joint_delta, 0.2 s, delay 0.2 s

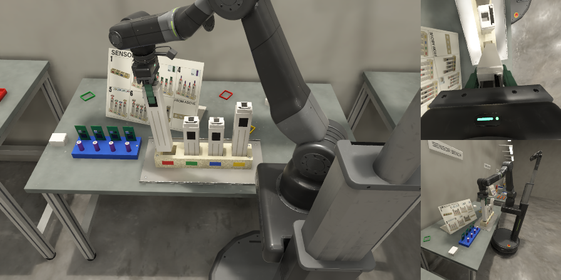R joints -65 43 68 4 77 -23, 331 475 305, -13 -10 -99, -99 6 12, 45. Torso joints 499. Base. Camera -469 282 926, 70 0 -72, 2 -100 2

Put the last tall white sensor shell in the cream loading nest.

R508500514495491461489 B500500500
